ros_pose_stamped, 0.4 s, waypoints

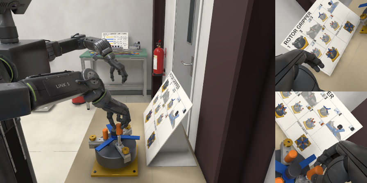R 478 -190 182, 0 0 -100, 97 26 0, 12, tips 13 23 104, 20 48 105, 5 48 105, -9 36 47, -18 35 43. L 444 217 216, 0 0 -100, -91 42 0, 51, tips 12 -7 104, 20 -71 105, 5 -71 105, -8 -34 55, -18 -33 50. Base. Camera 535 -759 542, 1 93 -38, 100 -2 -1
right_pose: {position: {x: 0.4775, y: -0.1896, z: 0.1824}, orientation: {x: 0.610, y: 0.793, z: 0.000, w: 0.000}}
right_gripper: {position: 0.0124}
right_thumb: {thumb_x: 0.0131, thumb_y: 0.0232, thumb_z: 0.1043}
right_index: {index_x: 0.0203, index_y: 0.0482, index_z: 0.1053}
right_middle: {middle_x: 0.0047, middle_y: 0.0484, middle_z: 0.1047}
right_ring: {ring_x: -0.0087, ring_y: 0.0364, ring_z: 0.0470}
right_little: {little_x: -0.0184, little_y: 0.0354, little_z: 0.0427}
left_pose: {position: {x: 0.4445, y: 0.2174, z: 0.2155}, orientation: {x: -0.538, y: 0.843, z: -0.001, w: 0.001}}
left_gripper: {position: 0.0508}
left_thumb: {thumb_x: 0.0125, thumb_y: -0.0074, thumb_z: 0.1041}
left_index: {index_x: 0.0196, index_y: -0.0708, index_z: 0.1051}
left_middle: {middle_x: 0.0049, middle_y: -0.0708, middle_z: 0.1051}
left_ring: {ring_x: -0.0084, ring_y: -0.0340, ring_z: 0.0555}
left_little: {little_x: -0.0181, little_y: -0.0332, little_z: 0.0501}
base: {forward: 0.0000, left: 0.0000, turn_left: 0.000}

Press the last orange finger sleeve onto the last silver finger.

right_pose: {position: {x: 0.4773, y: -0.1896, z: 0.1703}, orientation: {x: 0.610, y: 0.792, z: 0.000, w: 0.000}}
right_gripper: {position: 0.0001}
right_thumb: {thumb_x: 0.0163, thumb_y: 0.0423, thumb_z: 0.0982}
right_index: {index_x: 0.0176, index_y: 0.0361, index_z: 0.1003}
right_middle: {middle_x: 0.0046, middle_y: 0.0434, middle_z: 0.1026}
right_ring: {ring_x: -0.0090, ring_y: 0.0358, ring_z: 0.0467}
right_little: {little_x: -0.0181, little_y: 0.0355, little_z: 0.0427}
left_pose: {position: {x: 0.4445, y: 0.2172, z: 0.2156}, orientation: {x: -0.538, y: 0.843, z: -0.002, w: 0.001}}
left_thumb: {thumb_x: 0.0126, thumb_y: -0.0083, thumb_z: 0.1044}
left_index: {index_x: 0.0196, index_y: -0.0710, index_z: 0.1051}
left_ring: {ring_x: -0.0084, ring_y: -0.0342, ring_z: 0.0555}
left_little: {little_x: -0.0179, little_y: -0.0332, little_z: 0.0502}
base: {forward: -0.0002, left: 0.0002, turn_left: 0.001}
